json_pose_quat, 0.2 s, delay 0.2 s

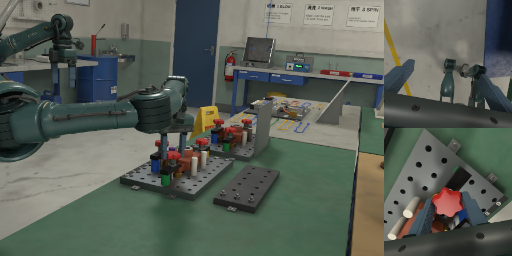R 507 -278 106, 0 0 -100, -94 35 0, 47. L 424 225 264, 0 0 -100, 0 -100 0, 110. Base. Camera -293 -1078 467, 72 65 -24, 68 -73 7
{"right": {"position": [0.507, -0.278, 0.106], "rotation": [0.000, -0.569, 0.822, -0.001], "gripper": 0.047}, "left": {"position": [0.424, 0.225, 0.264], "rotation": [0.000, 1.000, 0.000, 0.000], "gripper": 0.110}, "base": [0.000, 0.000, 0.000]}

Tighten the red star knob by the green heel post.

{"right": {"rotation": [0.000, -0.164, 0.986, -0.001], "gripper": 0.038}, "left": {"position": [0.425, 0.225, 0.263]}}
